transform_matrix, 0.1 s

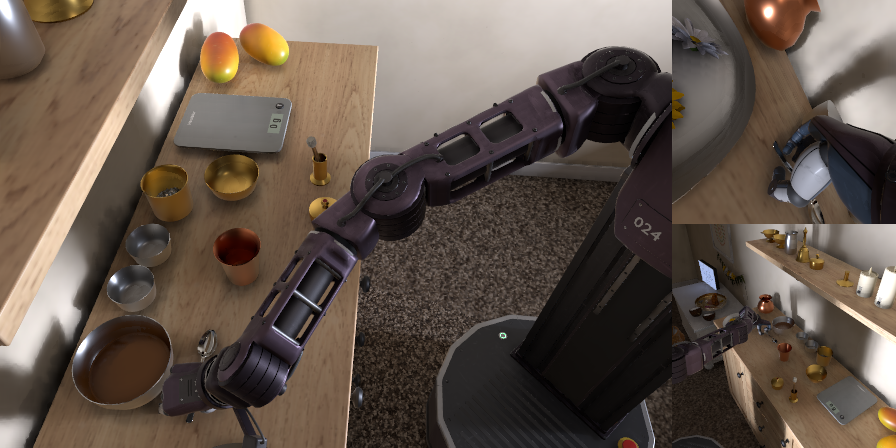R 666 -295 801, -15 -24 -96, 84 -54 0, 9, tips 14 24 91, 15 55 92, 6 36 62, -9 34 55, -18 32 50. Camera 692 42 1553, -40 -48 -78, -77 64 0
matrix: 0.515 0.844 -0.150 0.666 0.810 -0.536 -0.238 -0.295 -0.281 0.001 -0.960 0.801; gripper: 0.009; thumb: 0.014 0.024 0.091; index: 0.015 0.055 0.092; middle: 0.006 0.036 0.062; ring: -0.009 0.034 0.055; little: -0.018 0.032 0.050

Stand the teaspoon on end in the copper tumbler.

matrix: 0.518 0.844 -0.141 0.662 0.813 -0.537 -0.225 -0.295 -0.266 0.002 -0.964 0.801; middle: 0.006 0.036 0.061; ring: -0.009 0.033 0.054; little: -0.018 0.032 0.049
